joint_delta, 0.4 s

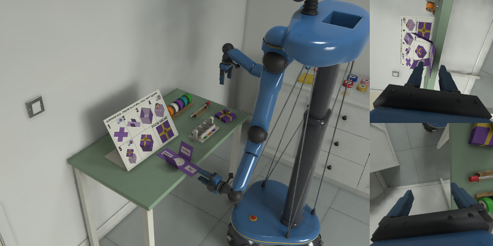R joints 7 24 85 0 -110 -7, 571 -276 142, 0 0 -100, 0 100 0, 94. L joints 93 11 36 80 -97 -44, 286 491 6, 99 -17 -4, -4 1 -100, 40. Torso joints 743. Base. Camera -446 1758 1356, 45 -68 -57, -83 -56 1

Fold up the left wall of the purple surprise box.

L450536406545528449482
